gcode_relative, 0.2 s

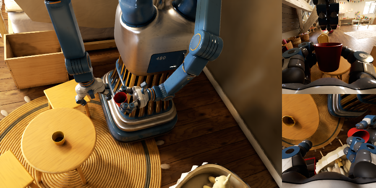R 288 -364 645, 0 24 -97, 0 97 24, 76, tips 0 -50 116, 15 48 117, -15 48 117. L 290 -243 597, 0 -100 3, -100 0 0, 47, tips 0 34 115, 16 -38 117, -15 -33 117. Camera 828 -483 1417, -53 32 -79, 33 93 15

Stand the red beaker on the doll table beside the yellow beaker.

T1 G91 G1 X1.5 Y40.6 Z11.2 A2.3 B-0.1 C0.0 S75.8
T2 G91 G1 X0.0 Y0.0 Z0.0 A0.0 B0.0 C0.0 S32.3
T2 M100 (index) -1.0 0.2 -0.1
